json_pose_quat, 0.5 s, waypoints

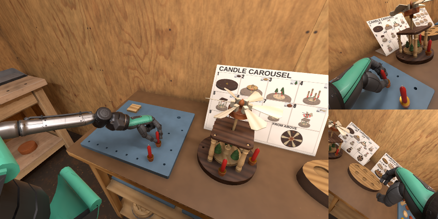R 380 -415 333, 24 8 -97, 92 31 25, 32, tips 15 23 124, 24 71 125, 6 70 125, -10 40 66, -21 39 60. L 418 345 68, 17 -46 -87, -95 18 -27, 6, tips 16 -37 124, 23 -59 125, 6 -57 124, -10 -40 63, -21 -39 56. Base. Head 36 32. Camera 108 53 508, 64 50 -58, 59 -80 -5
{"right": {"position": [0.380, -0.415, 0.333], "rotation": [0.073, 0.578, 0.806, 0.104], "gripper": 0.032, "thumb": [0.015, 0.023, 0.124], "index": [0.024, 0.071, 0.125], "middle": [0.006, 0.070, 0.125], "ring": [-0.010, 0.040, 0.066], "little": [-0.021, 0.039, 0.060]}, "left": {"position": [0.418, 0.345, 0.068], "rotation": [0.077, 0.595, -0.763, 0.238], "gripper": 0.006, "thumb": [0.016, -0.037, 0.124], "index": [0.023, -0.059, 0.125], "middle": [0.006, -0.057, 0.124], "ring": [-0.010, -0.040, 0.063], "little": [-0.021, -0.039, 0.056]}, "base": [0.000, 0.000, 0.000], "head": [0.636, 0.557]}

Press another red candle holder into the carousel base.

{"right": {"little": [-0.022, 0.039, 0.060]}, "left": {"position": [0.446, 0.302, 0.103], "rotation": [0.065, 0.611, -0.760, 0.210], "gripper": 0.000, "thumb": [0.016, -0.046, 0.121], "index": [0.023, -0.054, 0.123], "middle": [0.006, -0.053, 0.123], "ring": [-0.010, -0.041, 0.058], "little": [-0.021, -0.040, 0.053]}}
